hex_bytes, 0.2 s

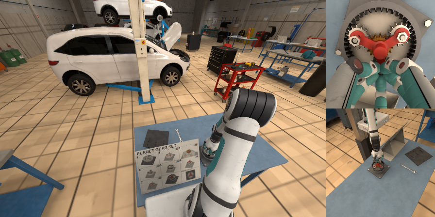R 351 790 449, 0 100 0, -25 0 -97, 8, tips 0 -13 145, 11 -5 144, 8 9 145, -7 10 144, -11 -4 145. Base. Camera 883, 0 63 78, 100 0 0

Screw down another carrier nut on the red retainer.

7FD7FE7C080180447EF5B8007E98068147FC80780E8168078008008007E57FE800800800800
